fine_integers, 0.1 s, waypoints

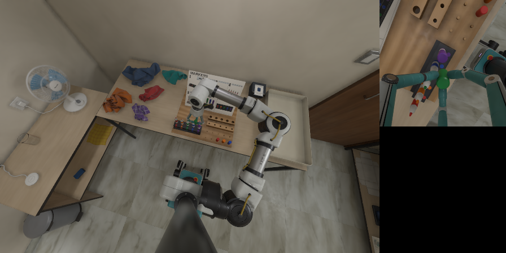R 457 75 200, 0 -1 -100, -100 -1 0, 18, tips 0 -14 199, 13 8 199, -15 8 199. Base. Camera 114 12 1000, 34 11 -93, 29 -96 0
45717,7482,20028,22287,-22042,42,1795,0,-1445,19901,1295,762,19883,-1452,814,19915,0,0,0

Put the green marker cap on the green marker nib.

46721,12582,19367,21884,-22564,4,275,0,-997,19750,689,490,19692,-705,469,19659,4,63,5
